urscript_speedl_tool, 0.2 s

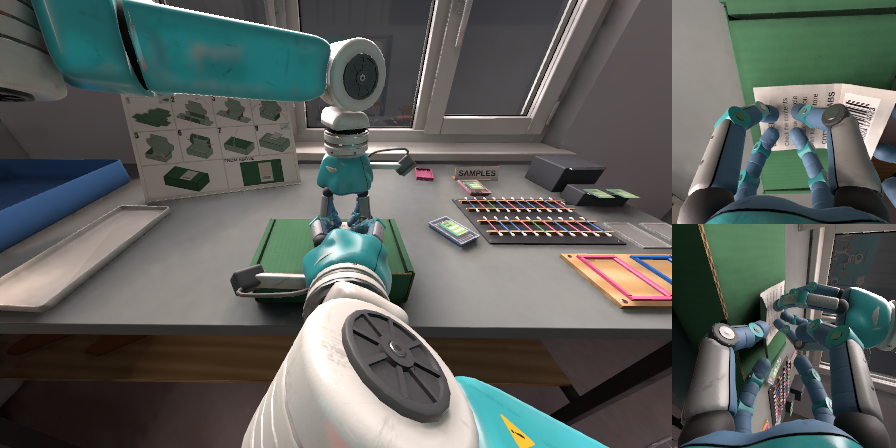R 14 190 228, 4 36 93, 72 -66 22, 38, tips 0 -27 124, 24 0 123, 0 24 123, -29 0 124. L 15 222 316, 1 100 0, 68 0 -73, 21, tips 0 19 123, 16 0 123, 0 -16 122, -17 0 123. Base. Head 0 35. Camera 1041, 0 57 82, 100 0 0

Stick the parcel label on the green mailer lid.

speedl(in_tool([-0.006, -0.009, -0.040, 0.00, 0.00, 0.00]), a=5) # right
rq_move(185) # right
set_thumb([0.000, 0.000, 0.000]) # right
set_index([0.000, 0.000, 0.000]) # right
set_middle([0.000, 0.000, 0.000]) # right
set_ring([0.000, 0.000, 0.000]) # right
speedl(in_tool([0.000, 0.000, 0.000, 0.00, 0.00, 0.00]), a=5) # left
rq_move(176) # left
set_thumb([0.000, 0.000, 0.000]) # left
set_index([0.005, 0.000, 0.000]) # left
set_middle([0.000, -0.005, 0.005]) # left
set_ring([0.000, 0.000, 0.000]) # left
set_base([0.000, 0.000, 0.00])
set_head([0.00, 0.00])
